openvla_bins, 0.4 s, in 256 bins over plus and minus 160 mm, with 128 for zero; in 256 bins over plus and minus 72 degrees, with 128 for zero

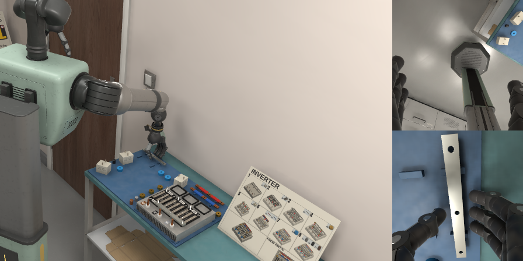R -212 124 2194, -14 87 48, 70 -26 67, 29, tips 0 -24 145, 23 23 146, 0 22 146, -23 23 146. L -615 -351 1865, -14 86 49, 94 28 -22, 126, tips 0 76 145, 23 -74 147, 0 -74 147, -23 -74 147. Base. Camera 1239, 14 -86 -49

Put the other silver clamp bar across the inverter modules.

127 130 129 128 128 128 51 128 131 128 128 126 128 128 127 128 128 126 128 128 128 128 128 128 128 255 128 128 128 128 128 128 128 128 128 128 128 128 128 128 128
